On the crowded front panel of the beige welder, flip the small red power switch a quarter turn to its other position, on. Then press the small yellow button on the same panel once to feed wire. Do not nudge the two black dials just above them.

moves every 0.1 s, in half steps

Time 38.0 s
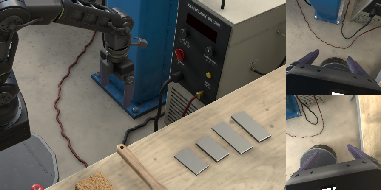C541 R502745533500600500562500421110e438642488 L464755652500600500561500421110e392655621

R497498499 L497498499
R497504499 L497504499
R500516500e501518502 L500516500e500518500
R500532500e500536500 L500532500e500536500
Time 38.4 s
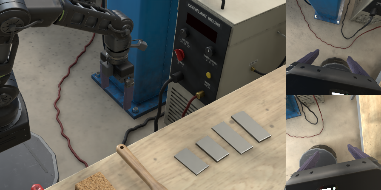C541 R502748533500600500562500421110e439644489 L464758652500600500561500421110e392657621

R497544499e502544499 L498544501e500544500
R497550499e504542502 L497550499e504544502
R500546500e504540502 L499546498e503542501
R500538500e500540500 L500538500e500540500
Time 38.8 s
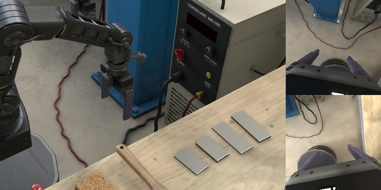C541 R502758533500600500562500421110e439653489 L464769652500600500561500421110e392667621

R498538501e500540500 L500538500e500540500
R497536499e500540500 L498538501e500540500
R497530499e496540498 L497530499e497538499
R499516498e495530499 L499514498e496528498
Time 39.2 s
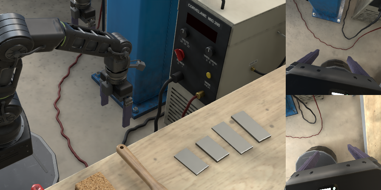C541 R502766533500600500562500421110e439662489 L464776652500600500561500421110e392675621

hold
hold
hold
R498500501
R498500501500500500460
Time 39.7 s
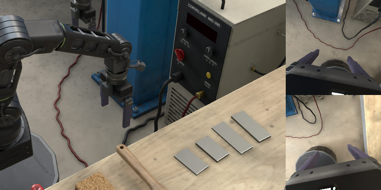C541 R502766533500600500562500421110e438664489 L464776652500600500561500421110e392677621

R503500505503498498460
R509504516507496496460
R520510535513490490500
R531516554521484485460
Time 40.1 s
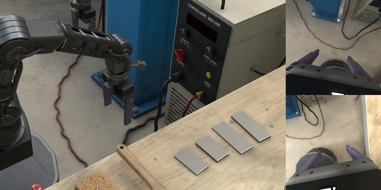C541 R504767537504600505565502424093e439664489 L464776652500600500561500421110e392677621

R538520566527482482460
R543520570526484480461
R543520574525484479500
R543520577525484476500
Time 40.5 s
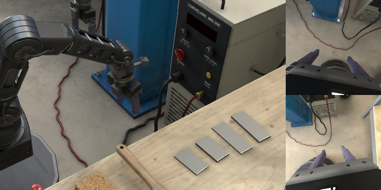C541 R514772552515596525575505434057e444665492 L464776652500600500561500421110e392677621

R542520580524484474500
R542518584523484472500
R544518588522486471500
R544520588521488469500
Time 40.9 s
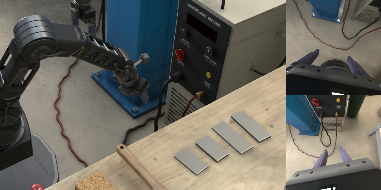C541 R524777571529586543583500444045e453668497 L464776652500600500561500421110e392677621

R541520590519488468500
R540518592516488468500
R539518595515490466500
R538518596514492464500e546536571
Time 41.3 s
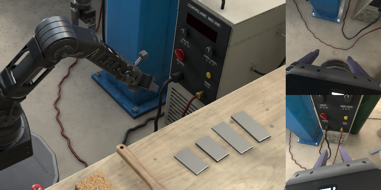C541 R533782591543572555586486451045e464674507 L464776652500600500561500421110e392677621

R537516594511494463500e541540578
R536516593509496464500e533544588
R531514593508496463500
R528514592507496461500
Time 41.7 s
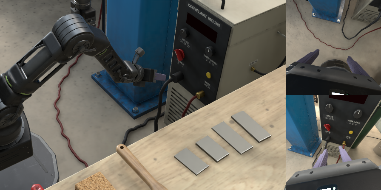C541 R541786612557554562582467453045e472684526 L464776652500600500561500421110e391677621

R525512590506498462500
R522512589503500461500
R521510587501502462500
R519510584501504462500
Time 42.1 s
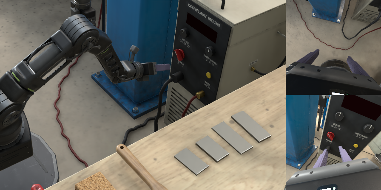C541 R546789632569535563570447453045e473697546 L464776652500600500561500421110e391677621

R515508577500504465500
R511506566500504468500
R508502549499504475500
R504502530500504484500
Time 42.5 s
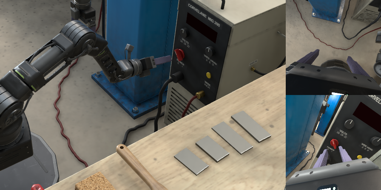C541 R549791646577519561555432452045e469712560 L464776652500600500561500421110e391677621

R502500515
R499498505501500497500
R498498501
hold
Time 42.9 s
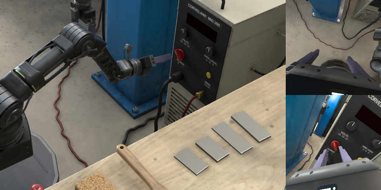C541 R550792648578516560552430451045e468715562 L464776652500600500561500421110e391677621

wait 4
R501496497
hold
hold
R503498501502500499488
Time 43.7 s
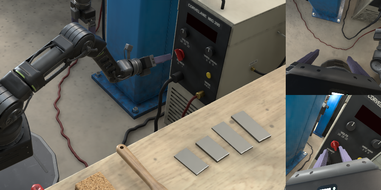C541 R550791648578516560552430451045e468715562 L464776652500600500561500421110e391677621

R523502512505500493500
R546504524509500488500
R554504529511500487500
R548498530511500487500
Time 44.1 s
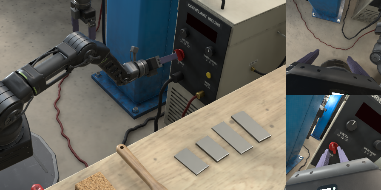C541 R558792653579507561547429447033e470727564 L464776652500600500561500421110e391677621

R535496524508500490500
R520496514503500494474
R510496506502500496500
hold
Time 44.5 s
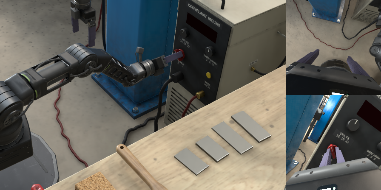C541 R564792657579500561543429444015e470737565 L464776652500600500561500421110e391677621

R500498500
hold
hold
R502496499512500509496
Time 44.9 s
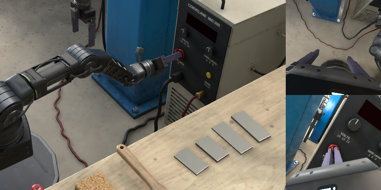C541 R564793657579500561544431443010e470737565 L464776652500600500561500421110e391677621

R500496500529500522500
R500498500553500539500
R500498500572500555500
R500498500581500564500
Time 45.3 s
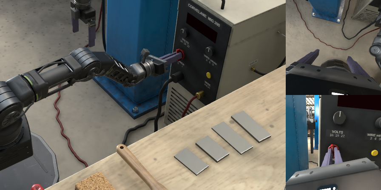C541 R564792657579500561560479423010e473738562 L464776652500600500561500421110e391677621

R500498500584500564500
R500498500581500564500
R500498500576500560500
R498498501564500550500
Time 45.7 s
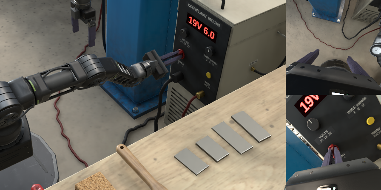C541 R564792657579500561553551432010e478740556 L464776652500600500561500421110e391677621

R498498501547502537500
R498498501530502524500
R499498503517500513514
R499498503507500505500
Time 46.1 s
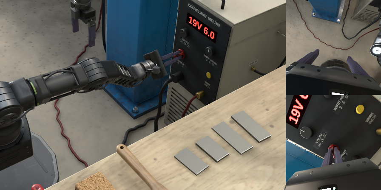C541 R564792657579500562543571445010e479742554 L464776652500600500561500421110e391677621

hold
hold
hold
R497498499
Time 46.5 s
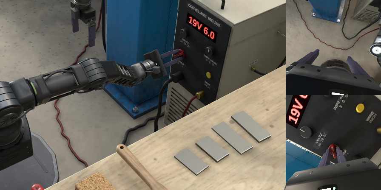C541 R564793657579500561543572445024e479742555 L464776653500600500561500421110e391677621

hold
hold
hold
R492498491
R484498481499500503476
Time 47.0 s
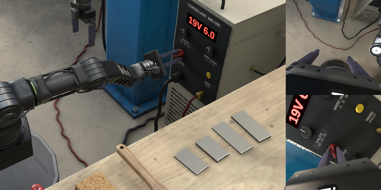C541 R563793657579500561543572445024e480741554 L464776652500600500561500421110e391677621

R481498463496500505500
R481498444494500506500
R504500424494500506500
R530500413492500507500
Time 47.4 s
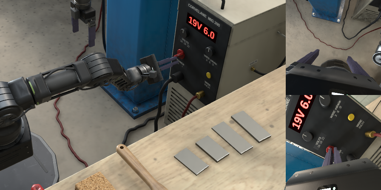C541 R561793645579506561539572442003e485730546 L464776652500600500561500421110e391677621

R552500414492500507500
R565502420493500508500
R574502429492500510500
R578500438492500510500
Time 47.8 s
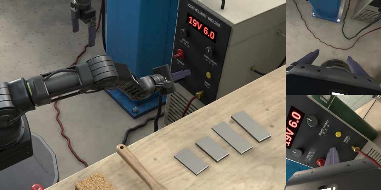C541 R574793627578514561535570438000e490724534 L464776652500600500561500421110e391677621

R574500459492500507500
R562500483494500506500
R541498499
R522498506
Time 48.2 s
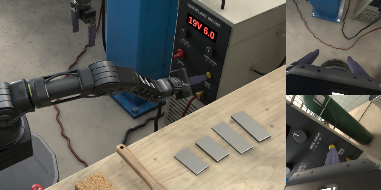C541 R588794622577520560532569435000e491727532 L464776652500600500561500421110e391677621

R507498505498500501500
hold
R500496500
hold
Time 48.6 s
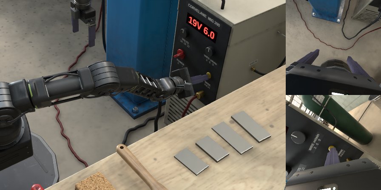C541 R589794623577521560532569435000e491728533 L464776652500600500561500421110e391677621

hold
R502498503
R507498508
R508498509
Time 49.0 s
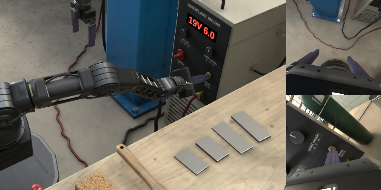C541 R590794624577521560532569435000e491729534 L464776652500600500561500421110e391677621

R508496507
R506496506
R505496504
hold
hold
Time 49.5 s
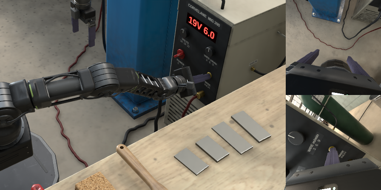C541 R591794625577521560531569435000e490731535 L464776652500600500561500421110e391677621

R493496495
R479496484500500500540
R459494469495500507540
R439492452488500516540
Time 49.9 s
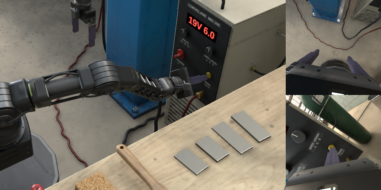C541 R587794621577524559530569434000e491724531 L464776653500600500561500421110e391677621

R431486445487500517540 L497498499
R431484445487500514540
R439480452489500513540
R451478459491500512540
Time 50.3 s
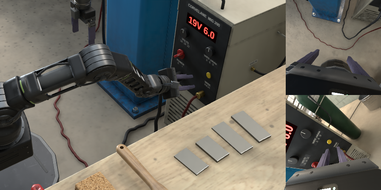C541 R572790610573537557522566428034e487704524 L464776652500600500561500421110e391677621

R465482472493500508536
R478488483496500505500
R490494492
hold
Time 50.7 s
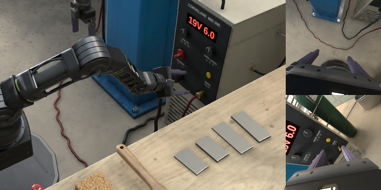C541 R567788606572542555520564426069e484698521 L464776652500600500561500421110e391677621

R499498498
hold
hold
hold
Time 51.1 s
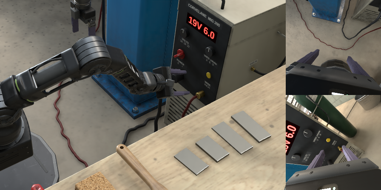C541 R567788606572542555520564426070e484698521 L464776652500600500561500421110e391677621

hold
hold
hold
hold
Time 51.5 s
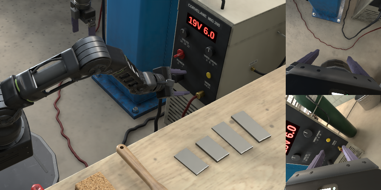C541 R567788606572542555520564426070e484698521 L464776652500600500561500421110e391677621

done
